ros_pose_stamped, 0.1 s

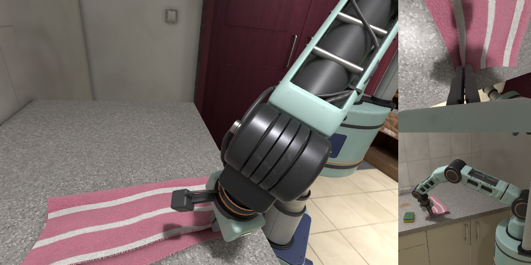R 677 -130 916, -21 -27 -94, -56 -76 34, 2. Camera 919 -46 1242, -77 -43 -48, -53 84 10
pose: {position: {x: 0.6772, y: -0.1296, z: 0.9163}, orientation: {x: 0.935, y: -0.308, z: -0.057, w: 0.165}}
gripper: {position: 0.0023}

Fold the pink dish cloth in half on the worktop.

pose: {position: {x: 0.6776, y: -0.1287, z: 0.9145}, orientation: {x: 0.936, y: -0.308, z: -0.056, w: 0.165}}
gripper: {position: 0.0000}
